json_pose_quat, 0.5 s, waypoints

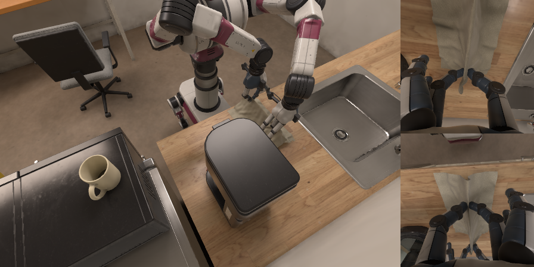R 441 15 1007, 8 -1 -100, -2 100 -1, 0, tips 0 -8 146, 23 78 145, 0 9 147, -23 80 144. L 622 23 1006, 0 1 -100, -5 100 1, 0, tips 0 8 145, 23 -78 145, 0 -9 147, -23 -79 144. Camera 886 -437 1723, -47 20 -86, 46 88 -5
{"right": {"position": [0.441, 0.015, 1.007], "rotation": [0.038, -0.009, 0.999, -0.005], "gripper": 0.000, "thumb": [0.000, -0.008, 0.146], "index": [0.023, 0.078, 0.145], "middle": [0.000, 0.009, 0.147], "ring": [-0.023, 0.080, 0.144]}, "left": {"position": [0.622, 0.023, 1.006], "rotation": [0.001, -0.023, 1.000, 0.007], "gripper": 0.000, "thumb": [0.000, 0.008, 0.145], "index": [0.023, -0.078, 0.145], "middle": [0.000, -0.009, 0.147], "ring": [-0.023, -0.079, 0.144]}}

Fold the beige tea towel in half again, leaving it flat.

{"right": {"position": [0.448, -0.006, 1.075], "rotation": [0.034, -0.015, 0.999, -0.006], "thumb": [0.000, 0.007, 0.139], "index": [0.023, 0.077, 0.145], "middle": [0.000, -0.012, 0.137], "ring": [-0.023, 0.077, 0.145]}, "left": {"position": [0.627, -0.003, 1.074], "rotation": [0.000, -0.022, 1.000, 0.007], "thumb": [0.000, -0.007, 0.138], "middle": [0.000, 0.012, 0.136], "ring": [-0.023, -0.077, 0.145]}}
